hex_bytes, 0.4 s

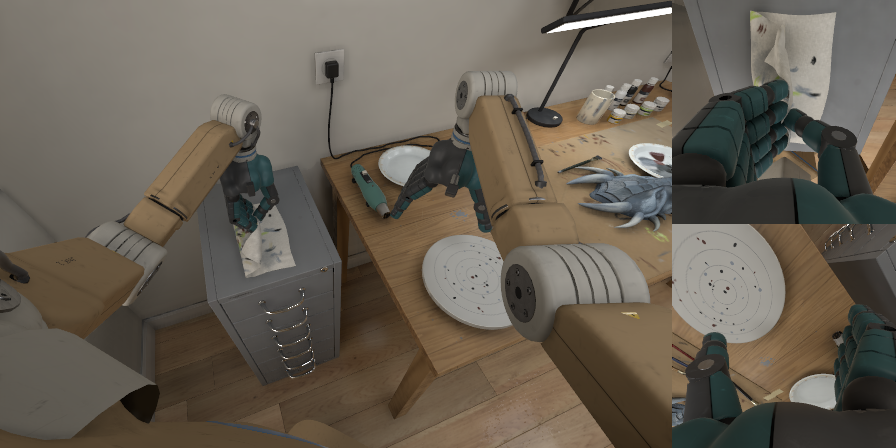R 238 515 488, 0 100 0, -91 0 42, 156, tips 0 -96 181, 43 93 184, 14 93 184, -14 93 184, -43 93 184. L -212 594 550, -7 100 -4, 94 8 34, 0, tips 0 14 181, 43 -5 184, 14 -5 184, -14 -5 184, -43 -5 184. Camera 678, 0 76 65, 100 0 0

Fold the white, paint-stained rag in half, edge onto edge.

8037F57FC8008008030008008008008008008008008008008008008008008008007F29089038977F9803FFF800800800800800800800800800800800800800800800
